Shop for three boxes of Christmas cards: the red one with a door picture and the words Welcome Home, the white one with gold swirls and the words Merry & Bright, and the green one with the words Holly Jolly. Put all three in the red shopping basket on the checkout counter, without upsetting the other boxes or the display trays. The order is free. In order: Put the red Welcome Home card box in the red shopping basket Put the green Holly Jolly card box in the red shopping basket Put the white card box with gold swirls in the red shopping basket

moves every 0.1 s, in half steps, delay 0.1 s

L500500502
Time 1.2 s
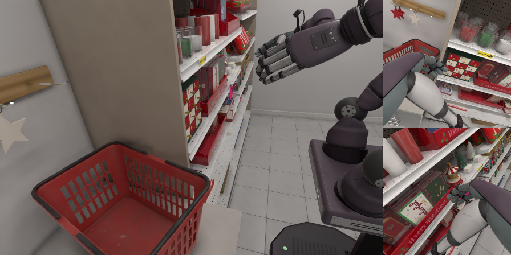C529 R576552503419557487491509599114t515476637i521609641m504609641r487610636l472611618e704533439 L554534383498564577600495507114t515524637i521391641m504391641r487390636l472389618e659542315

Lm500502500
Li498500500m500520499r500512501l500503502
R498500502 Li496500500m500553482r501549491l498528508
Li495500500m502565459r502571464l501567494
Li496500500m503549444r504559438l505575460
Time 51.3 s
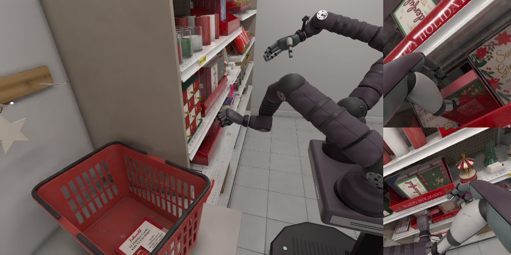C529 R605562536446557438429509570114t515476637i521609641m504609641r487610636l472611618e721557495 L522639511419552529549586483014t516480640i516438638m507465571r491467562l478467556e579566427

hold
hold
Lt500499500
hold
hold
hold
Lt500499500
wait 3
Lt500499500
Lt500500499
Lt500500499
Lt499500500
Lt500499500
hold
hold
L498498498497500492500t500501500i500498500
L496498498494500483500
L492498499491500475500t501500500
L492502501490500471500t501497500i500501500
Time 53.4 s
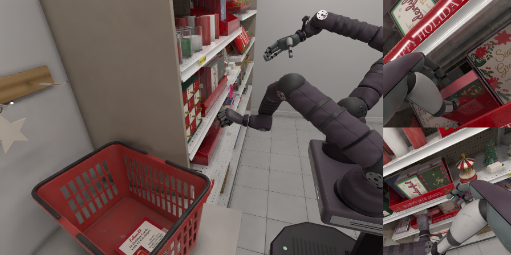C529 R605562536446557438429509570114t515476637i521609641m504609641r487610636l472611618e721557495 L521639511423558527555582481016t516481640i516436638m507465571r491467562l478467556e578564425

L490502501491500473500t501496500
L492502501491500477500t500496500
L494500501494502485500
hold
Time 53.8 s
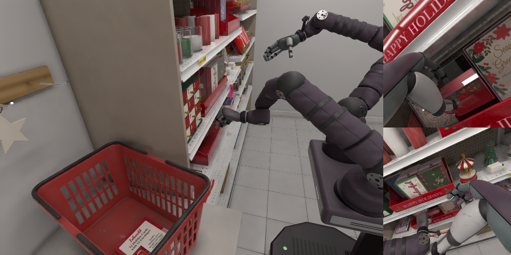C529 R605562536446557438429509570114t515476637i521609641m504609641r487610636l472611618e721557495 L520641511430568524564574478012t516478641i516438638m507465571r491467562l478467556e576562422

hold
hold
hold
Lt499500500
Lt499500500
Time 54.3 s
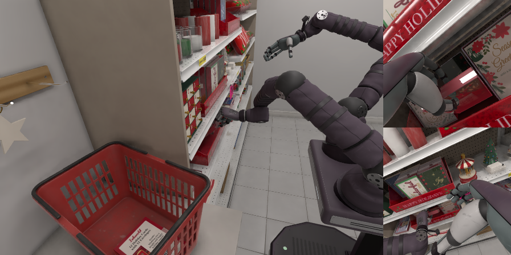C529 R605562536446557438429509570114t515476637i521609641m504609641r487610636l472611618e721557495 L520641511432570524566572477012t516478641i516438638m507465571r491467562l478467556e576562421

hold
Lt500501500
hold
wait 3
Lt501499500
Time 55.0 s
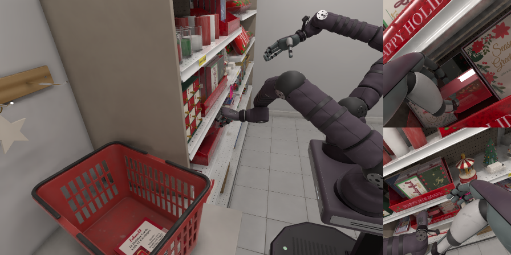C529 R605562536446557438429509570114t515476637i521609641m504609641r487610636l472611618e721557495 L520641511432570524566572477014t516480641i516438638m507465571r491467562l478467556e576562421

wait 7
Lt500499500
hold
hold
hold
hold
Lt499496499i499498503m500500509r500501508l500501507
hold
Lt499497499i499500502
Li499504500
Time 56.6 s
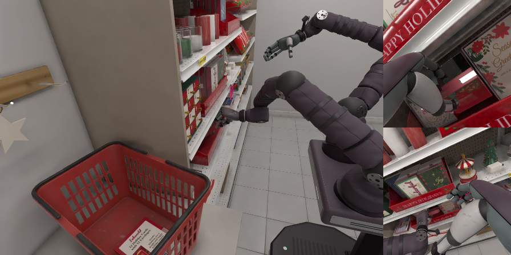C529 R605562536446557438429509570114t515476637i521609641m504609641r487610636l472611618e721557495 L520641511432570524566572477012t515478640i515436641m507465580r491468570l478468563e576562421

Li500505500
Li500505500
Li500501500
Lt501485496i502512495m500500498r500500498l500500498
Lt502471491i503525488m500500496r500500496l500500497
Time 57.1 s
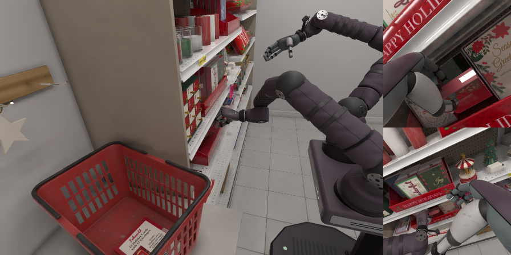C529 R605562536446557438429509570114t515476637i521609641m504609641r487610636l472611618e721557495 L520641511432570524566572477011t515478640i515440641m507465580r491468570l478468563e576562421

Lt504462486i505534482
L509494495502500502500m500500496r500500496l500500497
L525486489503500506500t504463486m500500496r500499496l500499497
L546476482505500511500m500500496l500499497
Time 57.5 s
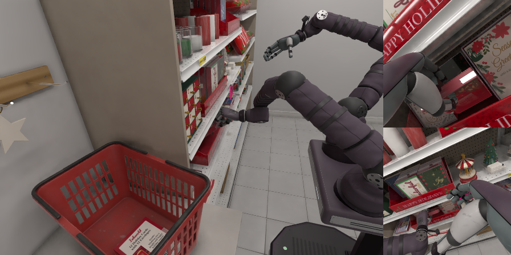C529 R605562536446557438429509570114t515476637i521609641m504609641r487610636l472611618e721557495 L520641511432569524565572477007t515475639i514441640m507465575r491468565l478468559e576562421

L561468475506498517500m500500496r500499497l500499497
L573456471506498519500i506534482m500500496r500499497l500499497
L579444468506498517500
L585432468504500514500m500499497r500499497l500499497
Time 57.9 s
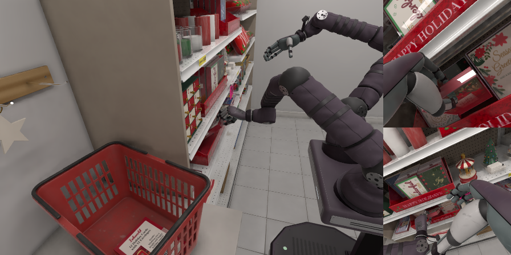C529 R605562536446557438429509570114t515476637i521609641m504609641r487610636l472611618e721557495 L530636508427563526559578479007t515475639i515441640m507465569r491466561l478467555e581557422

L590422465
L600418464500500502500
L608420461500500496500m500499498r500498499l499499499e539438459
L608428459497498492500
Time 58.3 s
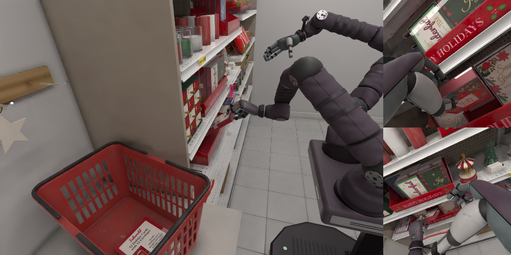C529 R605562536446557438429509570114t515476637i521609641m504609641r487610636l472611618e721557495 L546622502425560527557580480007t515475639i515441640m507463567r491465558l478466552e588547417

L602438462497498490500
L581454468497500490500
L550472480
L523486489498500496500
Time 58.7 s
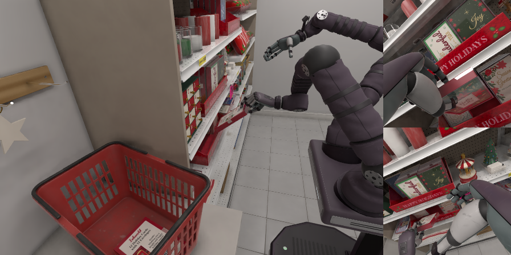C529 R605562536446557438429509570114t515476637i521609641m504609641r487610636l472611618e721557495 L559615498427564526560577479008t515475639i515441640m507463565r491463558l477465552e592540411

hold
hold
hold
L495484474500502498500
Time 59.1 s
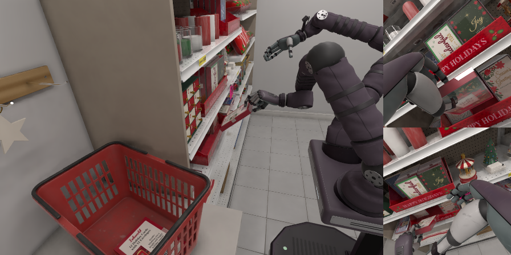C529 R605562536446557438429509570114t515476637i521609641m504609641r487610636l472611618e721557495 L561614497428565526561576479008t515475639i515441640m507463565r491463558l477465552e593540411

L488468449498504496500
L478448416497508492500
L471438395497510490500
L464432381497510488500
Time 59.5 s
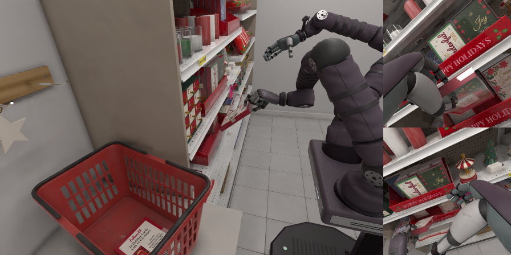C529 R605562536446557438429509570114t515476637i521609641m504609641r487610636l472611618e721557495 L559610489431567527563574476008t515475639i515441640m507463565r491463558l477465552e592533397

L461430374497512490500
L456432370495512493500
L454432367497512494500
L454436367497510494500
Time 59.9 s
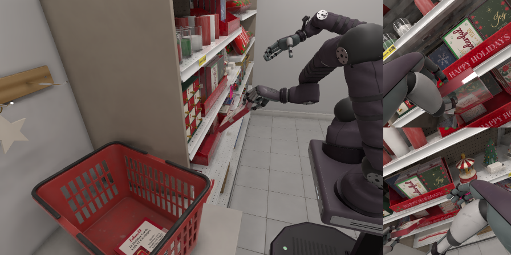C529 R605562536446557438429509570114t515476637i521609641m504609641r487610636l472611618e721557495 L551598468437571530565570470008t515475639i515441640m507463565r491463558l477465552e598524368

L452436365498510496500
L454440365498508496500
L453442363500508498500
L455444362500508498500
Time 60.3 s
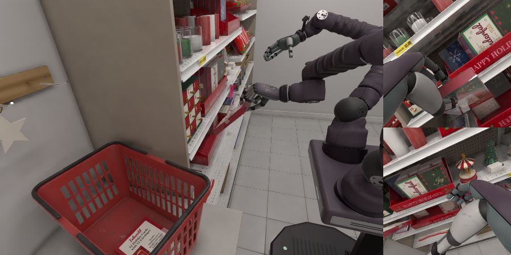C529 R605562536446557438429509570114t515476637i521609641m504609641r487610636l472611618e721557495 L544589447440573532565568466008t515475639i515441640m507463565r491463558l477465552e616523342

L457446362502508500500
L457448360502508502500
L459450360504508502500
L459452358504508502500
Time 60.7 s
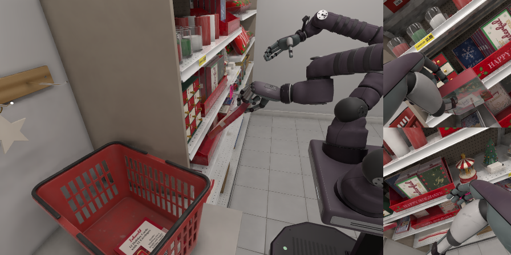C529 R605562536446557438429509570114t515476637i521609641m504609641r487610636l472611618e721557495 L537581426441573536563568463008t515475639i515441640m507463565r491463558l477465552e636529326

L459452358504508503500
L459452358
L457454360502506504500
L451452363502504504500
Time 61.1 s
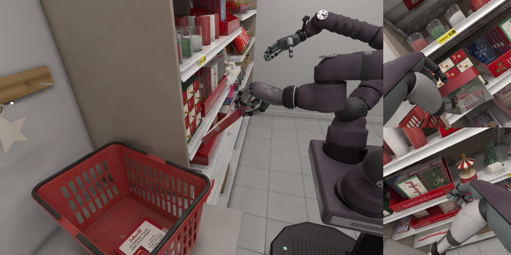C529 R605562536446557438429509570114t515476637i521609641m504609641r487610636l472611618e721557495 L530573403442571539561570462008t515475639i515441640m507463565r491463558l477465552e652533326

L446452366502506504500
L438450368
L432452371500504502500e469482512
L425452376500504500500e449478510
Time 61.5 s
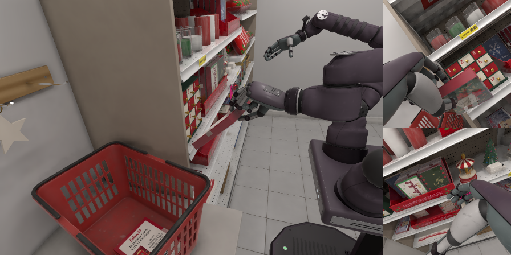C529 R605562536446557438429509570114t515476637i521609641m504609641r487610636l472611618e721557495 L523566386442570541559571461008t515475639i515441640m507463565r491463558l477465552e653532329

L417452381500504500500e432476506
L408454386
L402456391500502502500
L393460398
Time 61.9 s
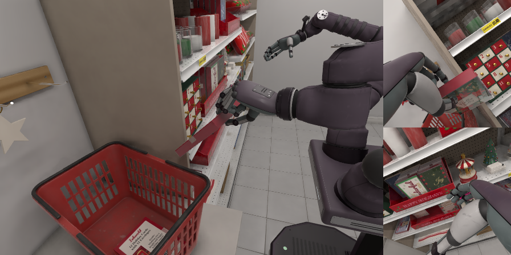C529 R605562536446557438429509570114t515476637i521609641m504609641r487610636l472611618e721557495 L510559367443570542558571460008t515475639i515441640m507463565r491463558l477465552e641528329

L386464407500500504500
L379470416
L374478422
L369492429t505464486
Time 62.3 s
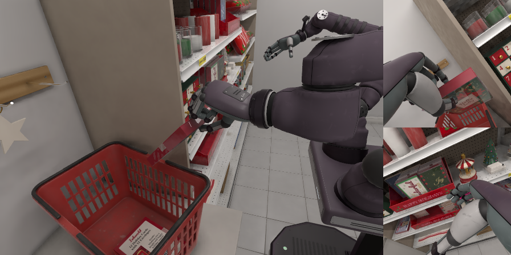C529 R605562536446557438429509570114t515476637i521609641m504609641r487610636l472611618e721557495 L489553351443570543557571460008t515475639i515441640m507463565r491463558l477465552e621526331

L367510435496498498500
L375538446491498491500
L390566459486498484500
L421594477479498474500
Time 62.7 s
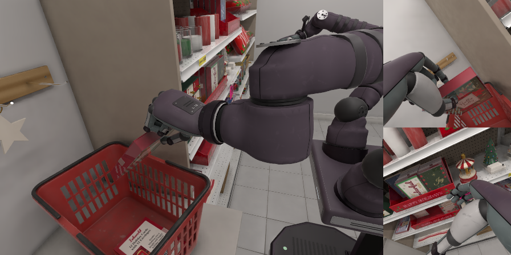C529 R605562536446557438429509570114t515476637i521609641m504609641r487610636l472611618e721557495 L471556342445573541559568458008t516475639i515441640m507463565r491463558l477465552e596529337

L452610490476498467500
L476620501473500463500
L490624503471500463500
L498624502474500465500
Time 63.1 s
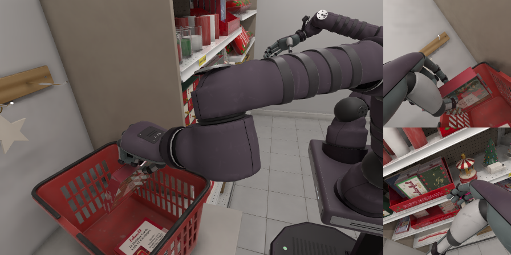C529 R605562536446557438429509570114t515476637i521609641m504609641r487610636l472611618e721557495 L464574340459586530570551450008t516475639i515441640m507463565r491463558l477465552e584533341

L502622500476500467500
L506616497478500470500
L507608495481500474500
L507592495483500480500
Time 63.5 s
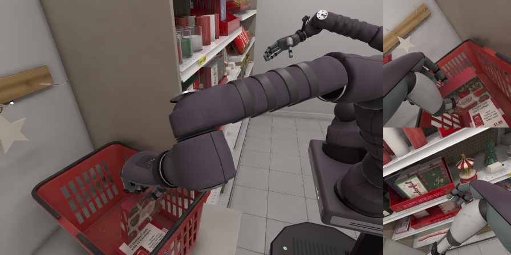C529 R605562536446557438429509570114t515476637i521609641m504609641r487610636l472611618e721557495 L464594339476595518577530445008t516475639i515441640m507463565r491463558l477465552e578536345

L506572497486500484500
L504544498
L504522500
hold
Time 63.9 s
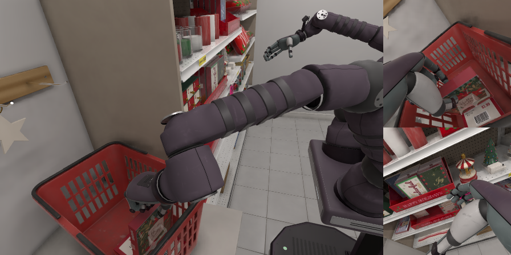C529 R605562536446557438429509570114t515476637i521609641m504609641r487610636l472611618e721557495 L465606339484598512580520443008t516475639i515441640m507463565r491463558l477465552e574538347

hold
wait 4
L504496502
hold
hold
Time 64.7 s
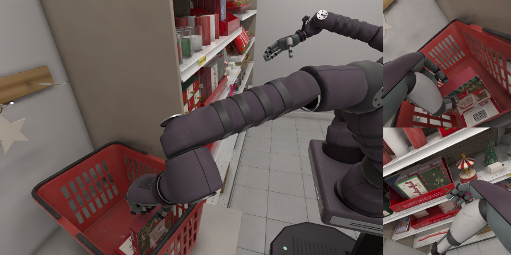C529 R605562536446557438429509570114t515476637i521609641m504609641r487610636l472611618e721557495 L466607339485598511580519443008t516475639i515441640m507463565r491463558l477465552e575538347

hold
hold
L502500498
L502504498
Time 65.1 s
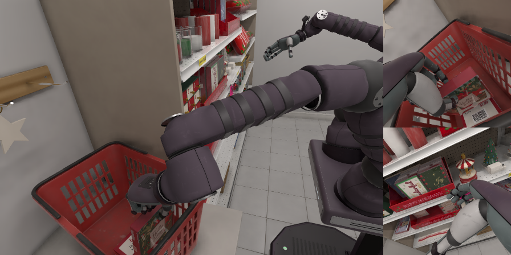C529 R605562536446557438429509570114t515476637i521609641m504609641r487610636l472611618e721557495 L466607339485598511580519443008t516475639i515441640m507463565r491463558l477465552e575538347

L502510498
L502512500
L502514500
L502512500
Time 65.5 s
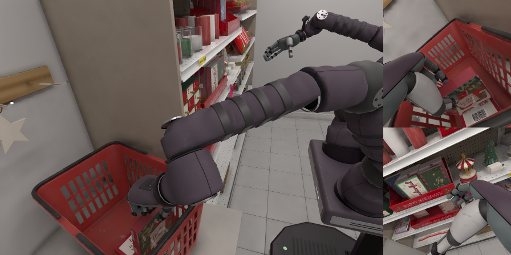C529 R605562536446557438429509570114t515476637i521609641m504609641r487610636l472611618e721557495 L466608339485598511580519443008t516475639i515441640m507463565r491463558l477465552e574538347

L502514500t503464486
L502498500
hold
hold
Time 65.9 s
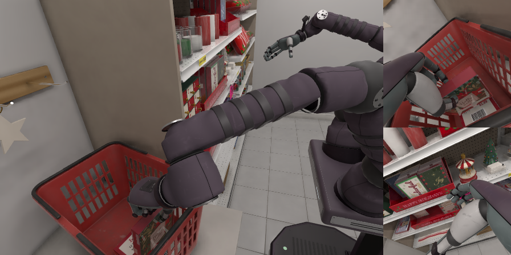C529 R605562536446557438429509570114t515476637i521609641m504609641r487610636l472611618e721557495 L466609339484598511580519443008t516474639i515441640m507463565r491463558l477465552e574538347

hold
L502498498
hold
Lt502465487i505533483
Lt502467488i505532484
Lt501471490i504528487
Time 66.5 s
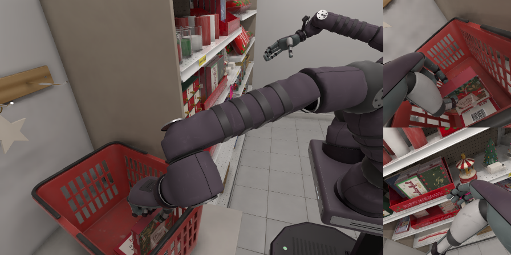C529 R605562536446557438429509570114t515476637i521609641m504609641r487610636l472611618e721557495 L466609339485598511580519443008t516475639i514441640m507463565r491463558l477465552e574538347

L504498498t501486497i503513496
L505498495t501500500i501500500
Lt500502500i499498500
L505498495t500499500i499500500
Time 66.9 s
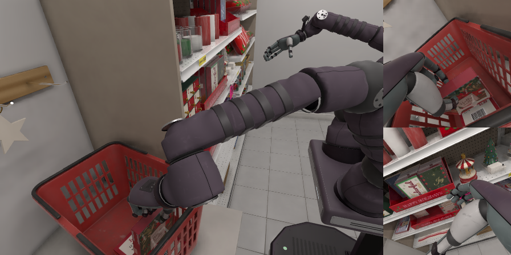C529 R605562536446557438429509570114t515476637i521609641m504609641r487610636l472611618e721557495 L466609339484598511580519443011t516477640i515439640m507463565r491463558l477465552e575538346

L505492495t500501500i500499500
L507484495t500507500i500495500m500500501r500501501l500501501
L507472495502500502500t500518499i501483499m500501507r500502506l501502505
L504460498505498505500t499515500i500485500r500502506l501503507
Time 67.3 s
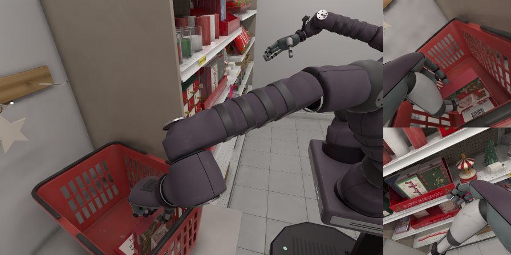C529 R605562536446557438429509570114t515476637i521609641m504609641r487610636l472611618e721557495 L467606338484598512580520443028t516489640i515428640m507464570r491465561l477467555e576537346

L500442498507498511500t499508500i500492500m500501507r500502507l501502507
L496424500512498519500t499500500m499501507r500502506l500501505
L494404503517500526500i500502500m499501507r500502505l500500503
L496390500522500532500t500499500r500501504l500500502
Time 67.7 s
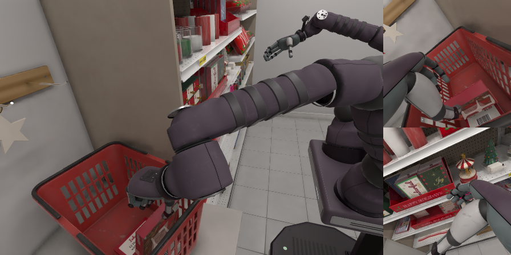C529 R605562536446557438429509570114t515476637i521609641m504609641r487610636l472611618e721557495 L466596338476596517578529445033t515492639i515424640m506465578r491467568l478468561e580535344

L501380508526498535500m500500502
L510376517527498537500t500499500i500501500
L531386541527494537500t500498500i500503500
L556406566522492532500t500499500i500501500
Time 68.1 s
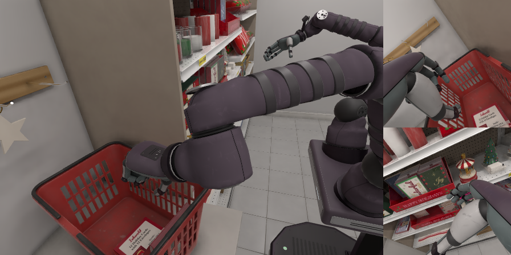C529 R605562536446557438429509570114t515476637i521609641m504609641r487610636l472611618e721557495 L466577341458586529571551451031t515491640i515426640m506465579r491468570l478468562e589531340

L577434589519488524500t500497500i500503500r500500499
L591462604512488517500t501500500i500499500r500501500
L596488611509488511500t500501500r500501500
L596506613505488507500t500501500r500500501
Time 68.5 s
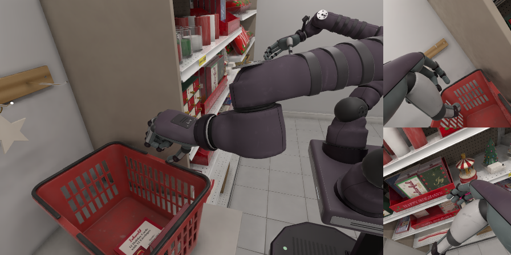C529 R605562536446557438429509570114t515476637i521609641m504609641r487610636l472611618e721557495 L478569357446578533567563461029t515490640i515426640m506465579r491468570l478468562e611526335

L594518614502488504500r500499500
L592526614500488502500
L590534614498488502500
L588538616498488502500
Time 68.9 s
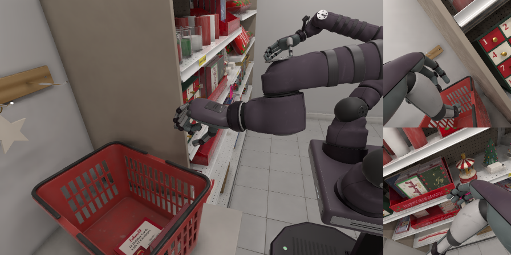C529 R605562536446557438429509570114t515476637i521609641m504609641r487610636l472611618e721557495 L492572375443576530568565466030t515490640i515426640m506465579r491468570l478468562e626526331

L582544617498488502500
L577550618498490500500
L569556619496490500500
L563560619496490500500
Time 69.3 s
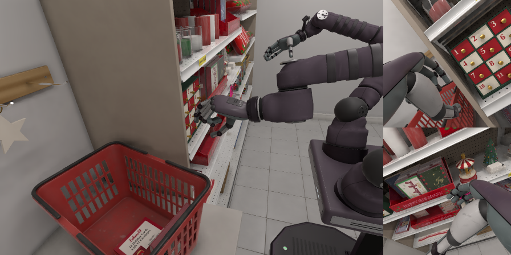C529 R605562536446557438429509570114t515476637i521609641m504609641r487610636l472611618e721557495 L504579393440576525570565470030t515490640i515426640m506465579r491468570l478468562e631526331

L559566620496490502500
L555568620498492504500
L550572619498492504500
L548574619501494506500
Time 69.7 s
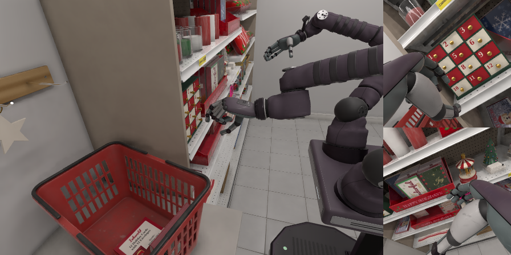C529 R605562536446557438429509570114t515476637i521609641m504609641r487610636l472611618e721557495 L513590413438575521570566472030t515490640i515426640m506465579r491468570l478468562e622524335

L546578615501494508500
L546582613503496510500
L546586611503498510500
L545590609505498511500
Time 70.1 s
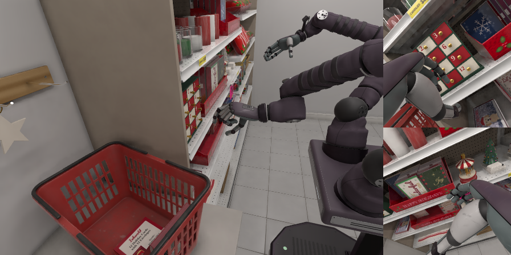C529 R605562536446557438429509570114t515476637i521609641m504609641r487610636l472611618e721557495 L520602431434572520568569475030t515490640i515426640m506465579r491468570l478468562e604523348

L543594608506500515500
L543596606508500517500
L539598604509500521500
L537600604511502525500
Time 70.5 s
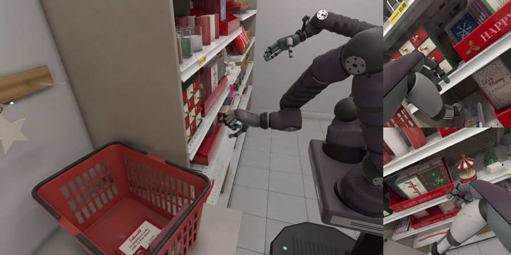C529 R605562536446557438429509570114t515476637i521609641m504609641r487610636l472611618e721557495 L526617448428566522562575478030t515490640i515426640m506465579r491468570l478468562e585530372

L524600600514502531500
L513600595516502536500
L502588582517502538500
L496574569514502537500
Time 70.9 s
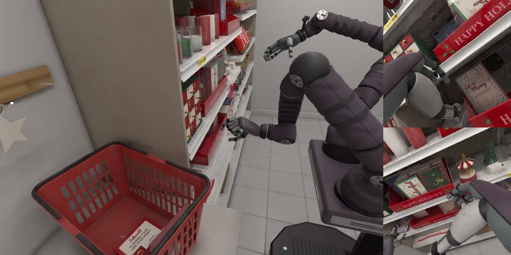C529 R605562536446557438429509570114t515476637i521609641m504609641r487610636l472611618e721557495 L528632465418551527548586483030t515490640i515426640m506465580r491468570l478468562e572548401

L495550545511502527500
hold
hold
hold
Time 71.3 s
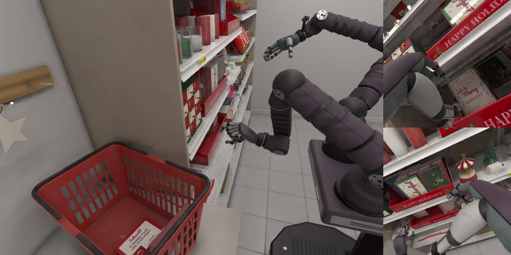C529 R605562536446557438429509570114t515476637i521609641m504609641r487610636l472611618e721557495 L528638471413540530538592487030t515490640i515426640m506465580r491468570l478468562e570559413

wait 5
L500498496
hold
hold
hold
L477504507503500508500
L452508516506500515500
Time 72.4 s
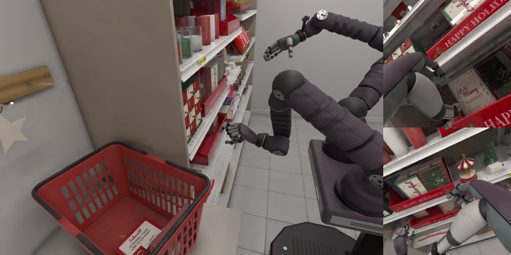C529 R605562536446557438429509570114t515476637i521609641m504609641r487610636l472611618e721557495 L527638471413539530537592487030t515490640i515426640m506465580r491468570l478468562e570559413

L424512525507500523500
L411514529509500527500t500501500i500499500
L409510529509500523500
L411506529506500517500t500505500i500495500
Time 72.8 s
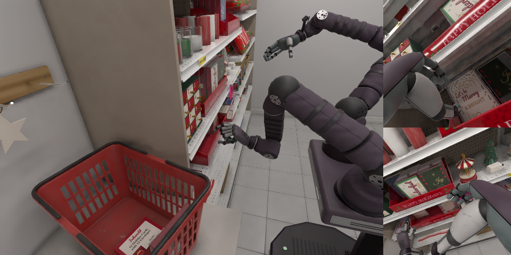C529 R605562536446557438429509570114t515476637i521609641m504609641r487610636l472611618e721557495 L516639475409528531526596491031t515491640i515425640m506465580r491468570l478468562e567568417

L417500526503500512500
L424498523503500508500t500506500i500494500
L440494517t500507500i500493500
L455490513
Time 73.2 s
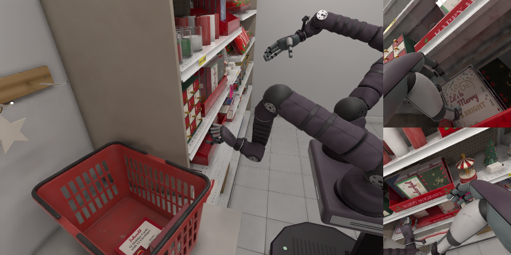C529 R605562536446557438429509570114t515476637i521609641m504609641r487610636l472611618e721557495 L502639479407521531520598493039t515497640i515419640m506465580r491468570l478468562e565573418

L469486510t500510500i500490500
L477486507t499505500i500495500
L478486505t499512500i500488500
L478486505t500505500i500495500
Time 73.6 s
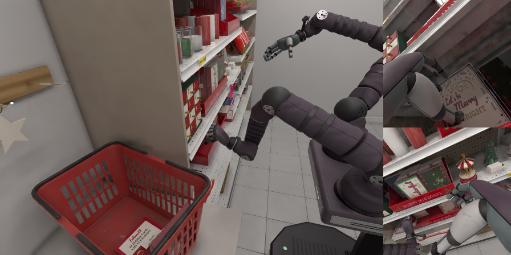C529 R605562536446557438429509570114t515476637i521609641m504609641r487610636l472611618e721557495 L497638481407521532519598493053t515506640i515410640m506465580r491468570l478468562e564573417

L471486508t500510500i500490500
L465488510500500498500
L457490511
L457494511
